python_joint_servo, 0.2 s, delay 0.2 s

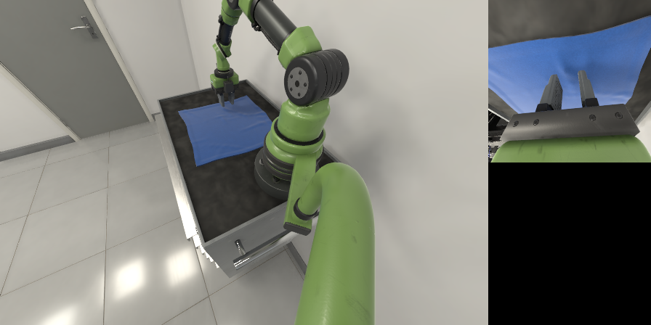R joints 42 64 79 -11 43 -7, 286 -256 43, 1 0 -100, -72 -69 -1, 30. Camera 24 308 401, 20 -60 -78, -95 -31 0
arm.servo_j([0.731, 1.116, 1.379, -0.185, 0.747, -0.127])
arm.gripper.move(0.030)

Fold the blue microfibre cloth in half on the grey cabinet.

arm.servo_j([0.943, 1.181, 1.090, -0.263, 1.016, -0.404])
